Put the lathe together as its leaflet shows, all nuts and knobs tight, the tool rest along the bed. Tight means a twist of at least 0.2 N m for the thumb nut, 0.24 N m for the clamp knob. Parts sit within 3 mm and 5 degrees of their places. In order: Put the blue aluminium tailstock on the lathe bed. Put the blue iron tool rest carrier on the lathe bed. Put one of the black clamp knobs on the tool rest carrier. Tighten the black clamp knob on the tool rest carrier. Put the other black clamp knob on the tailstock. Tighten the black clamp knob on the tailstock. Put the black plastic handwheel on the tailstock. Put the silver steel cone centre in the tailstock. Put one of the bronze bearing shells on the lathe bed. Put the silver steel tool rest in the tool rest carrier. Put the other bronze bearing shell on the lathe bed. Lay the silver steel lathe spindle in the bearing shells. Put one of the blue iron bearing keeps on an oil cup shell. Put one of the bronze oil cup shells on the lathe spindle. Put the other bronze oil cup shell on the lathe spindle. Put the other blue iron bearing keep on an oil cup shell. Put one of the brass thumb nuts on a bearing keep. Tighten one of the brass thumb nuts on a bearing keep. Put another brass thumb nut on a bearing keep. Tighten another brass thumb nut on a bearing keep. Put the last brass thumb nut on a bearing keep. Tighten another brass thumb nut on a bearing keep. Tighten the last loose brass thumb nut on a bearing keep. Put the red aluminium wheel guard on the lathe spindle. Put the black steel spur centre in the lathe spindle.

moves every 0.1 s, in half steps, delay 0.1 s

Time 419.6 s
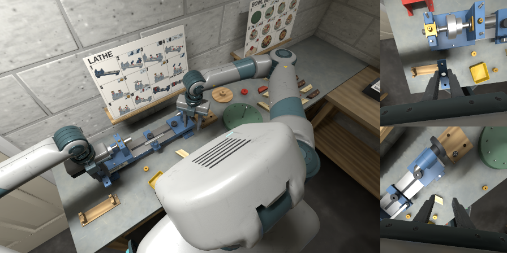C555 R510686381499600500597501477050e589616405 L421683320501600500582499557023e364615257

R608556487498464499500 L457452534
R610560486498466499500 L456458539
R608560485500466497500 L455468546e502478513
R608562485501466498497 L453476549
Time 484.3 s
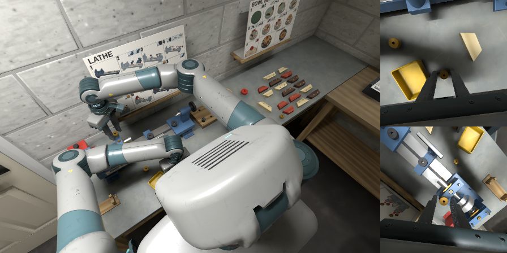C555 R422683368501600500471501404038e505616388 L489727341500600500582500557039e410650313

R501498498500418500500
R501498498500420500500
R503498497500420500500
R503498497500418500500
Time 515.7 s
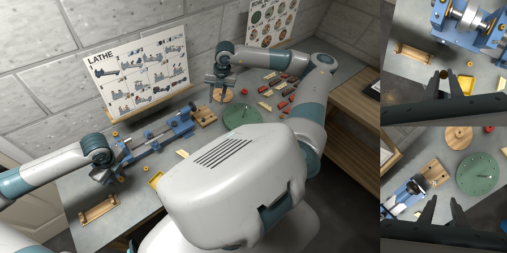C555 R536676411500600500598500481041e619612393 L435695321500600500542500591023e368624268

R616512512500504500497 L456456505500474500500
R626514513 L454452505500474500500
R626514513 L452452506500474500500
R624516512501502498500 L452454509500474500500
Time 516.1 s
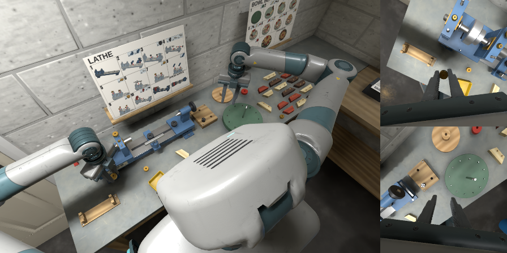C555 R554678414499600500598501479040e632613385 L428688322500600500529500596023e366621264

R623514513501504498500 L451454511500472500500
R623514513 L451456511500472500500
R623514513500504500500 L454458511500472500500
R623516513e556502432 L454460513502474501500
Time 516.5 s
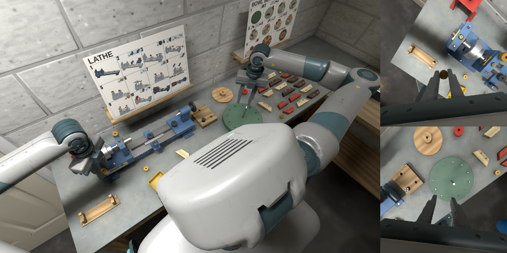C555 R574681417500600500597500478040e645612373 L420681324500600500514500599023e364616260

R624514512501504498500 L456464518502474501500e497478492
R624512512501504498505 L456468523502474501500
R623512513 L458472530500472500500
R620516516 L460480534500472500500
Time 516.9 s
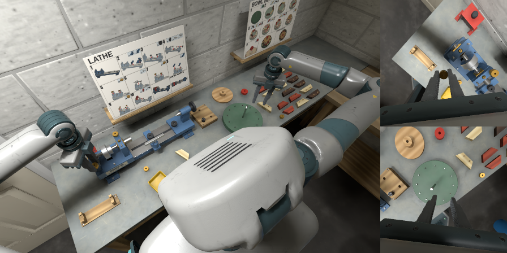C555 R594684419499600500597501476046e655612361 L413675327500600500499500600023e364613257

R616530518501502498497 L462486538500472500500
R614544521 L461490543502474501500
R607560523 L461492546502474501500
R601568526 L462494547502474501500
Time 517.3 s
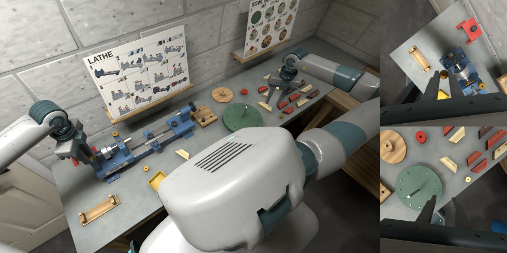C555 R614690423499600500597501475042e660610353 L406673334500600500483500599023e364612259

R596574527 L462494547500472500500
R593578527 L464496545500472500500
R594580525 L464498545502472501500
R590580524 L466502542502474501500
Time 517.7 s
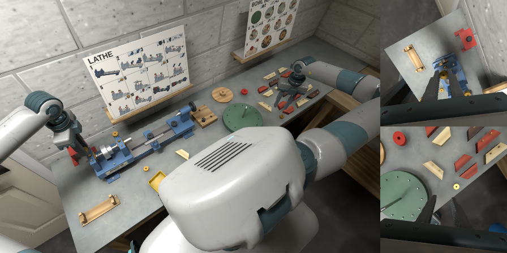C555 R629702428499600500597501475042e660610352 L400672342500600500468500595023e366611264

R575578517 L473514532502482501500
R552576510e490506518 L480526520502488501500e505508515
R526566504501500498500 L489532509
R508550499 L495528503
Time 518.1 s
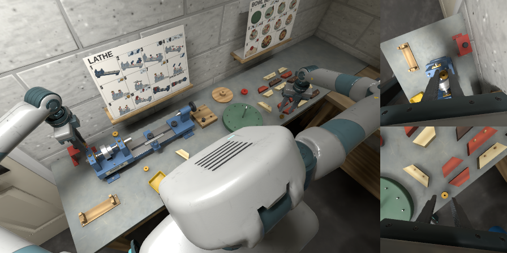C555 R641716431499600500597501475042e658611355 L396675348500600500458500591023e367612267

R500528497
hold
hold
R500498497
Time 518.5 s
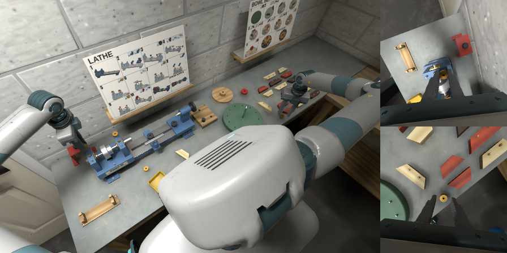C555 R642721431500600500597500475042e657612357 L396678348500600500458499591023e367614268

hold
L500500497
hold
Re499514502
R498496499 L497500497
R498496499
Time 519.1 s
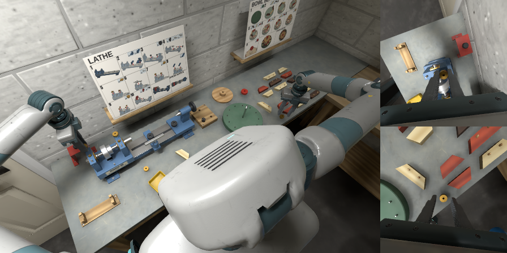C555 R642721431500600500597500475042e657612357 L396678348500600500458499591023e367614268

hold
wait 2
R500498497
R500500497 L501500498
R498502496500500500503 L501500498500500497500
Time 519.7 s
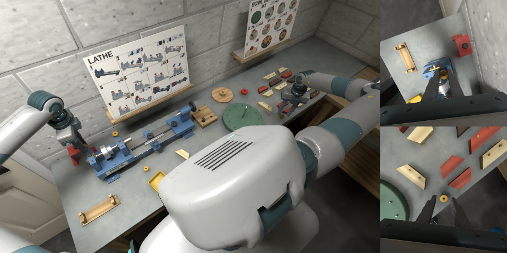C555 R641721431500600500597500475042e657613357 L395679348500600500458499591023e367614268

R498504496 L502502501
R498504496
R500506497500502500500 L500504500
R500506497500502500503
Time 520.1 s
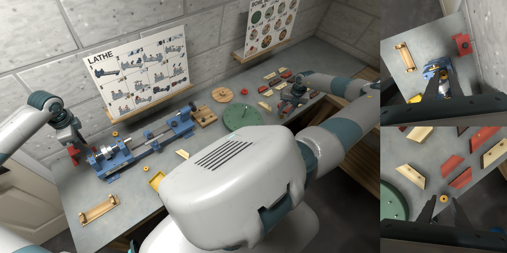C555 R641722431500600500597500475042e657613358 L395679349501600500458500591023e367614268

R498506496500502500503 L500504497
R498506496500500500495 L500504497
R498506496 L500506497
R500506497
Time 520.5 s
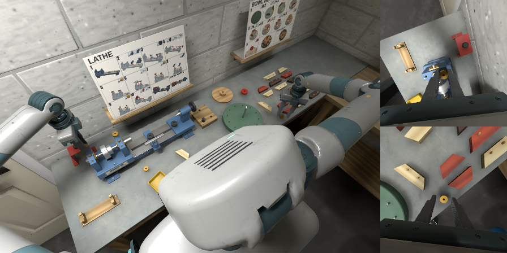C555 R641724431500600500596500474040e656613358 L395680349501600500458500591023e367615268

R500506497 L500506497
R500506497 L500504497
R500506497
R500506497500500500503 L500502497
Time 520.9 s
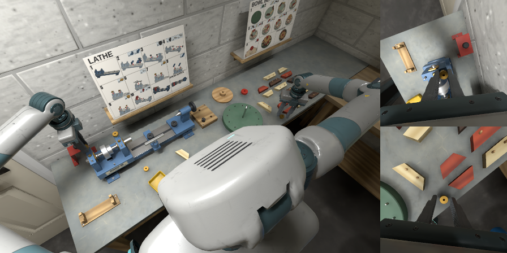C555 R641725431500600500597500474040e656614359 L395681349501600500458500591023e367615268

R500506497 L500502497
R500506497500500500495 L500504497
R500506497 L500504497
R500506497 L500504497
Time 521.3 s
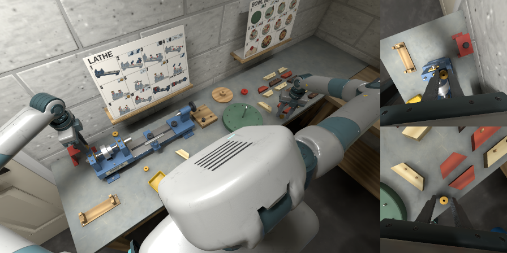C555 R641726431500600500597500474040e655614360 L395682349501600500458500591023e367616268

R500506497 L500502497
L501502498
R501502498
hold
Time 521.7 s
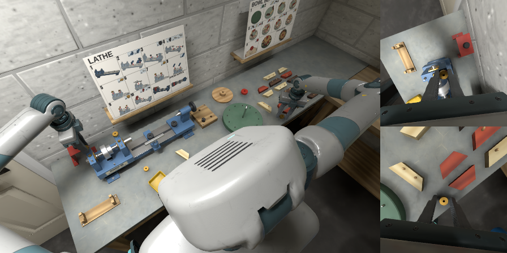C555 R641728431500600500597500474039e655614360 L395682349501600500458500591023e367616268

hold
L500498497
hold
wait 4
R500496497500500500494 L501498498500500500515
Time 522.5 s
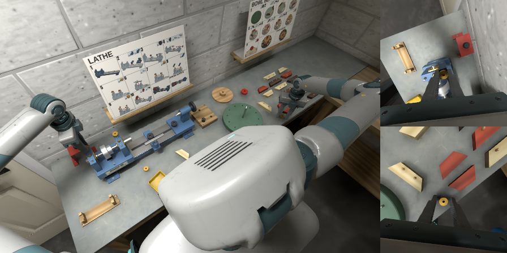C555 R642728431500600500597500474039e655614360 L395682349501600500458500591023e367616268

L501498498500500500507
R498496499500500500496
L500500497
R497496497502500501472 L501500498500500500469
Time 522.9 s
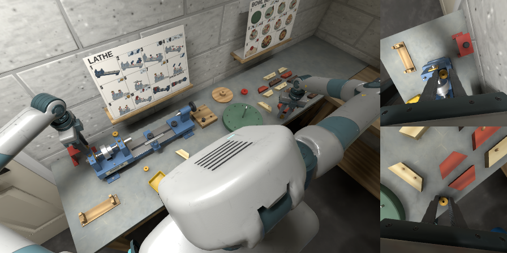C555 R642728431500600499597500474028e655614360 L396682349501600500458500591030e367616268

hold
hold
hold
hold
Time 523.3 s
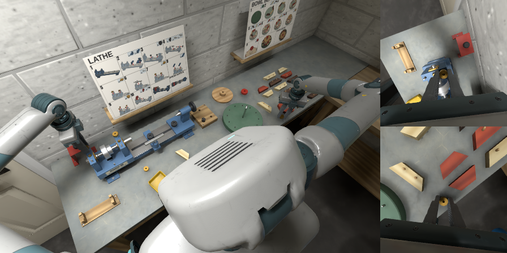C555 R641728431499600500597501474024e655614360 L396682349501600500458500591023e367616269

hold
L500500500500542500500
L500500500501586498500
L498500499501622498500
L498500499503634500500e500498500
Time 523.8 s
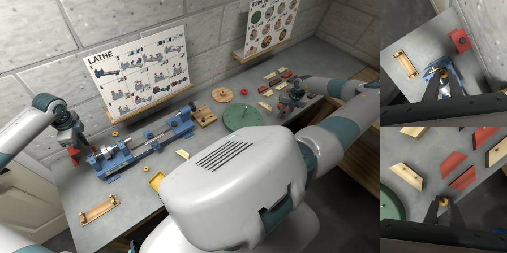C555 R641728431499600500597501474024e655614360 L396682349501600499483501599022e367616269

L498500499503636500500
L497500500503638500500
L497500500503638500500
L499500502503638500500e502496504
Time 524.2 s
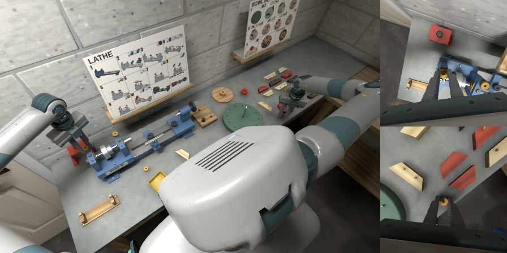C555 R641728431499600500597501474024e655614360 L396682349501600499557500582022e367616269

Re497502503 L499500502503638500500
L499498502503638500500
L499500502503638500500
L499500502503638500500e500498500
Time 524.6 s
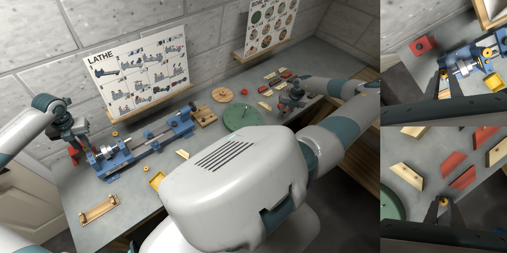C555 R641728431499600500597501474024e655614360 L396682348500600499598500519022e367616269

L500500500503638497500
L502500501503638497500
L502498501503638497500
L502498501503638497500e500496503
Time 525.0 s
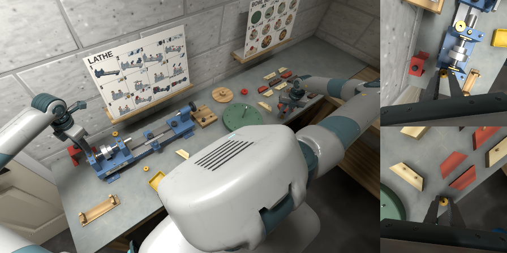C555 R641728431499600500597501474024e655614360 L396682349500600499583499445022e367615269

Re499506502 L502498501503638497500
L503498500501638498500
R501496498 L503498500501640498500
L503498500501640498500
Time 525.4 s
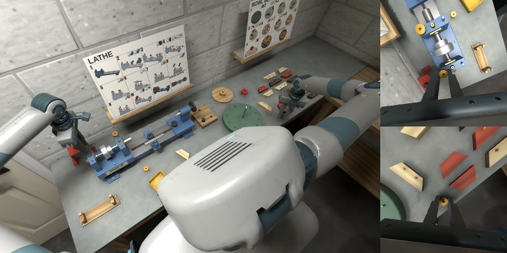C555 R641728431499600500597501474024e655614360 L395682349500600499521499402022e367614269

L503498500503638497500
L504498498503638497500
L504498498501638498500e502500504
L504498498501638498500
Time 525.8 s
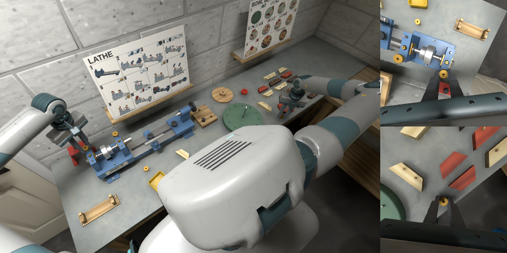C555 R641728431499600500597501474024e655614360 L395682349500600500446500416022e367615269

L504498498501638498500
L503498497501632498500
L503498497501596498500
L503498497501554498500
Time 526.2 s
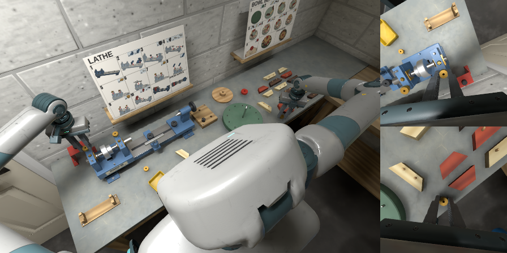C555 R641728431499600500597501474024e655614360 L396682349500600500403500476022e367615269

hold
hold
hold
hold
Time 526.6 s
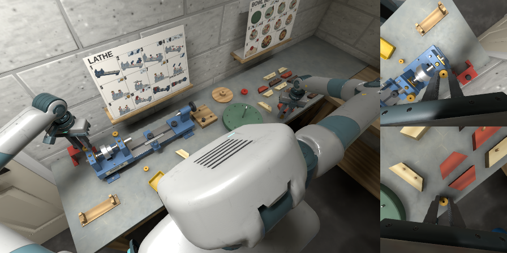C555 R641728431499600500597501474024e655614360 L396682349500600500400500491022e367615269

L501498496501500498514
L501498496500500497513
hold
hold
L500498497500476500500e500494503
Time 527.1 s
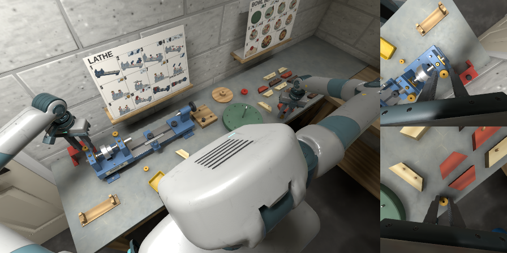C555 R642728431499600500597501474024e655614360 L396682349500600500400500491035e367615269

L500498497500436500500
L500498497500396500500
L500496497500374500500
L500498497500366500500e502500504
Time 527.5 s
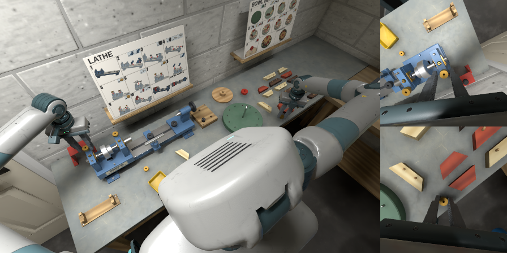C555 R641728431499600500597501474024e656615360 L396682349501600500407501464035e367615269

L498500496500364500500
L498500496499364502500
L500500497499364502500
L500498497500364500500e502498507
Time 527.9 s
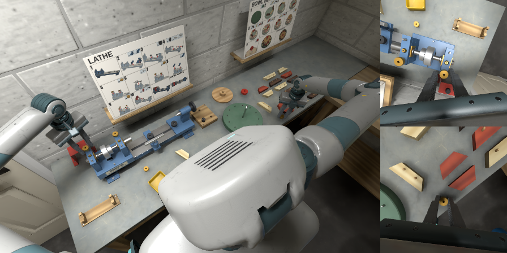C555 R641728431499600500597501474024e655614360 L396682349501600500458500409035e367615268

Re496502505 L500498497500364500500
L500498497500364500500
L500498497500364500500
L500500497498362499500
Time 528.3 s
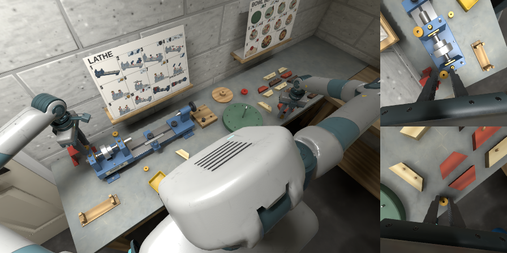C555 R641728431499600500597501474024e655614360 L396682349500600500533500406035e367614268

L498500496498362499500
L498498496498362499500
L501498496500364500500
L500498497500364500500e502502504
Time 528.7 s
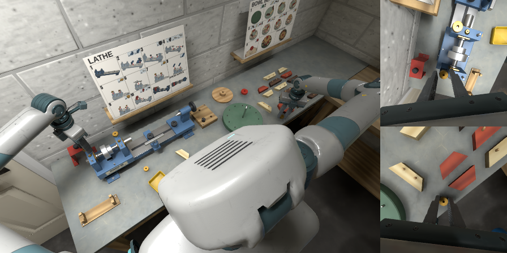C555 R641728431499600500597501474024e655614360 L396682349501600500590499457035e367615268

L500498497500364500500
L500498497498364499500
L500500497498364499500e502498507
L500500497498364499500
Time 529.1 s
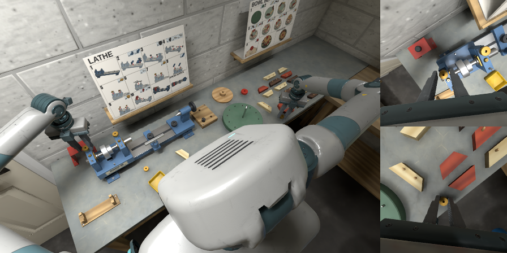C555 R641728431499600500597501474024e655614360 L396682349501600500595499532035e367616268

L500498497499364502500
L500496497500364500500
L500496497500364500500
L500498497500362500500e502502504
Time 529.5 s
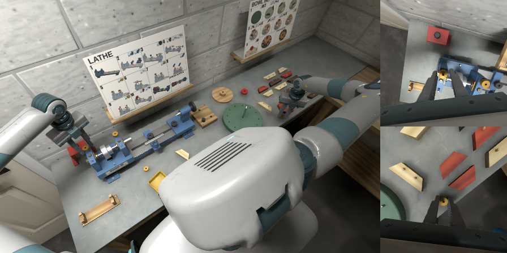C555 R641728431499600500597501474024e656615360 L396682349500600500545500589035e367616269

L500498497500362500500
L500500497500378500500
L500502497500406500500
L498502496500438500500
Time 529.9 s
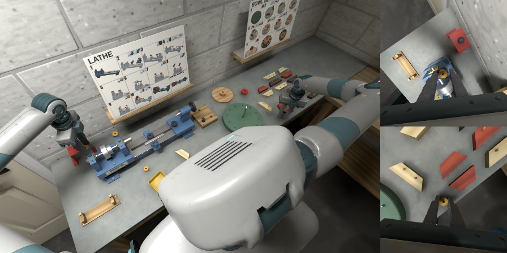C555 R641728431499600500597501474024e655614360 L396682349500600500470500595035e367616269

hold
hold
L500498497
L500498497500500500465
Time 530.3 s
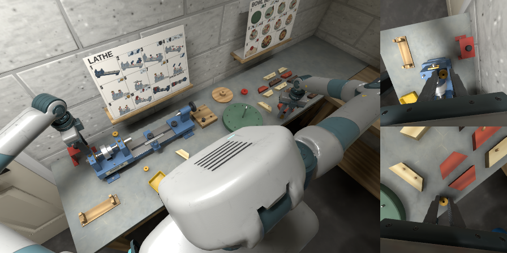C555 R641728431499600500597501474024e655615360 L396683349500600500446500584035e367617268

hold
hold
hold
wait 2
L500498497500544500500e502494504
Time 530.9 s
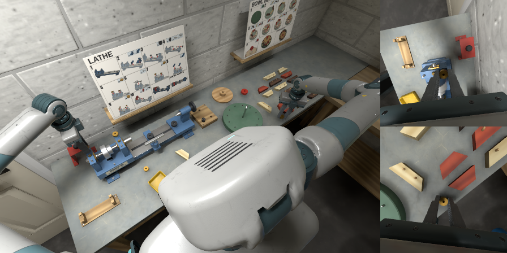C555 R641728431499600500597501474024e655615360 L396683349500600500446500584023e367617268

L500498497501590498500
L500498497501626498500
L500498497501638498500
L500498497500642500500e500494503
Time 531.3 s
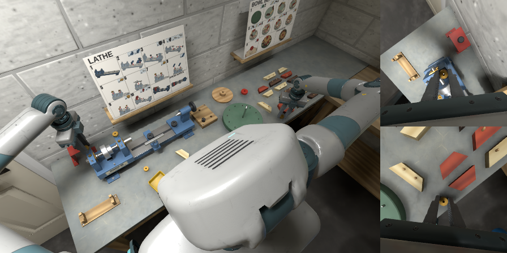C555 R641728431499600500597501474024e655614360 L396683349501600500491500600023e367617268

L500498497502642501500
L500498500503642500500
L500498500503642500500
L500498500501642498500e502496504
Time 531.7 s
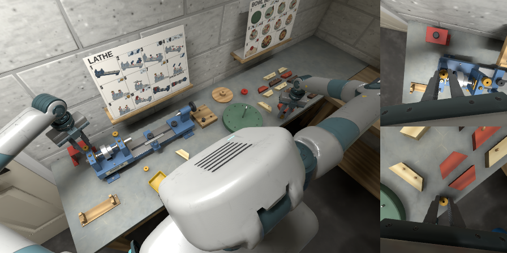C555 R641728431499600500597501474024e655615360 L396683349501600500565500576023e367616268

L500498500501642498500
L500498500501642498500
L500498500503642500500
L500498500503644500500e502498504
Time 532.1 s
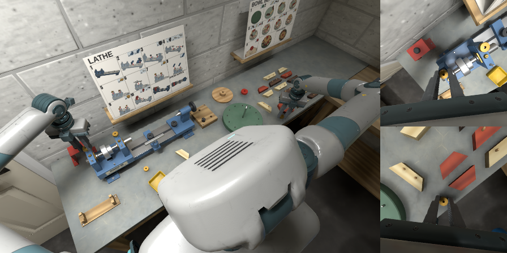C555 R641728431499600500597501474024e655614360 L396683349500600499600500505023e367616269

Re497502503 L500498500503644500500
L500498500501642498500
L500498500501642498500
L500498500501642498500e500494503
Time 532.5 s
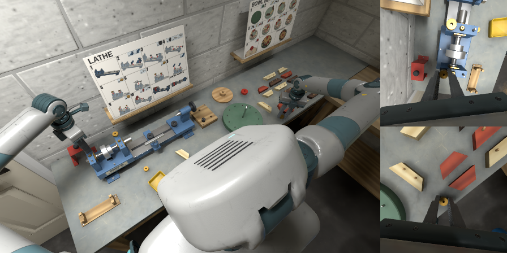C555 R641728431499600500597501474024e655614360 L396683349500600499572499431023e367615269

Re497502503 L502498501501642498500
L503498500501642498500
L503498500501642498500
L503498500501644498500
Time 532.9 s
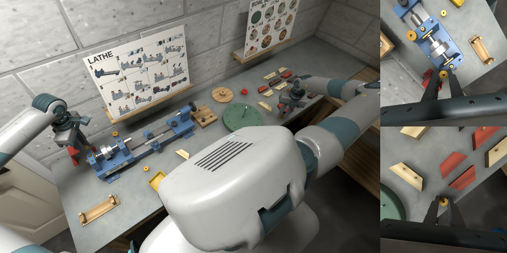C555 R641728431499600500597501474024e655614360 L396683349500600499500499400023e367614269

L503498500501644498500
L501498498501642498500
L501496498503642497500
L501496498503642497500e500498500
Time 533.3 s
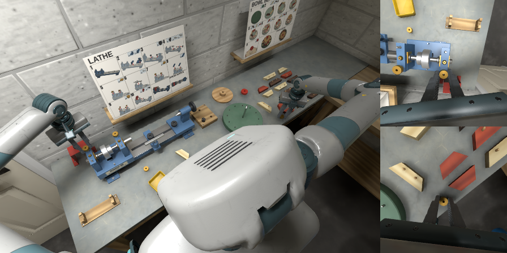C555 R641728431499600500597501474024e655614360 L396683349500600499427499431023e367615269

L501496498501636498500
L501496498501598498500
L501496498501554498500
hold
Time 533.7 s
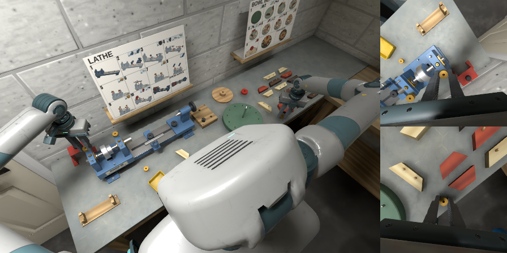C555 R641728431499600500597501474024e655614360 L396683349500600499400500494023e367615269

hold
hold
hold
L501496498501500498514
L501496498501500498511
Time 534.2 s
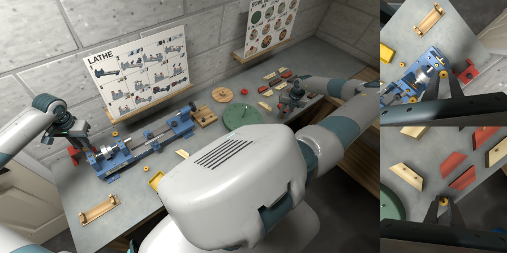C555 R641728431499600500597501474024e655614360 L396683349500600500400500498023e367615269

L500498497
hold
L498500496500476500500
L498500496500434500500
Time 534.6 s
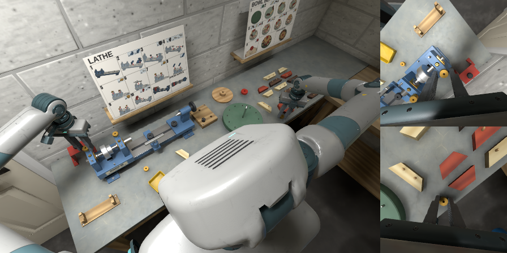C555 R642728431499600500597501474024e655614360 L396682349501600500400501498034e367615269

L498500496500394500500e502502504
L500498494500372500500
L501498496500364500500
L501498496500362500500e502500507
